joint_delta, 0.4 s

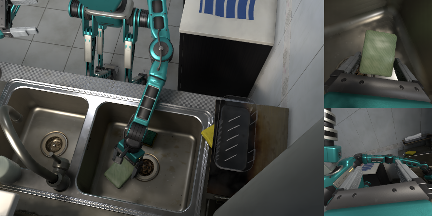R joints 55 24 -13 102 -54 86 -23, 381 -72 1101, -31 95 -7, 94 29 -16, 94. L joints 68 20 -85 31 -87 45 -27, 685 231 634, 41 -22 -88, -52 -85 -3, 94. Torso joints 53. Camera 948 462 1883, -39 -10 -92, -19 98 -2

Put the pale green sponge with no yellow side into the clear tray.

L500500501499501500499463
